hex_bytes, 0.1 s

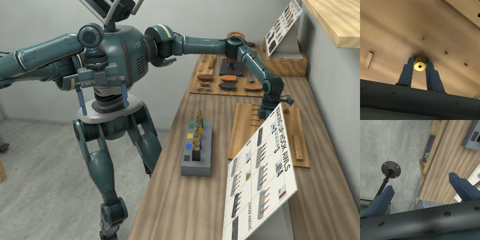R -230 450 901, 8 99 -12, 94 -4 34, 110. L 337 718 1167, 0 100 0, 9 0 -100, 24. Base. Camera 1565, -1 48 87, 100 2 0

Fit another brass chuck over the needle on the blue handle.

8008008008008008000007DA80575F8037FE78FE2E800800800
